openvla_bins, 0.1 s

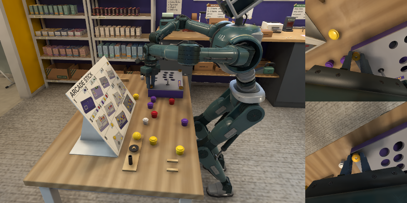R 14 -224 1429, 0 87 49, 95 16 -28, 24. L -11 -91 1193, 0 87 49, 70 -35 62, 24. Base. Camera 572, 0 -87 -49

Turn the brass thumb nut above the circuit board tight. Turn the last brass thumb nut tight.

128 128 128 128 127 128 90 128 128 128 129 127 128 90 128 128 128
